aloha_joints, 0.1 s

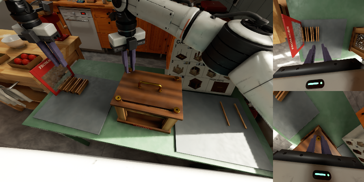R joints 95 -11 -82 48 88 -98 -156, 520 79 219, 0 0 -100, 57 -82 0, 21. L joints 118 57 -116 80 -75 91 19, 506 411 237, 1 0 -100, -1 -100 0, 27. Torso joints 403. Base. Head 6 53. Camera 144 7 544, 60 6 -79, 10 -99 0
[2.060, 0.999, -2.024, 1.390, -1.311, 1.581, 0.326, 0.21, 1.651, -0.186, -1.431, 0.837, 1.545, -1.718, -2.722, 0.16, 0.403, 0.000, 0.000, 0.000, 0.100, 0.919]

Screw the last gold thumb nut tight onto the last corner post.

[2.058, 0.996, -2.024, 1.386, -1.310, 1.580, 0.324, 0.21, 1.643, -0.190, -1.435, 0.826, 1.540, -1.712, -2.729, 0.12, 0.403, 0.000, 0.000, 0.000, 0.099, 0.919]
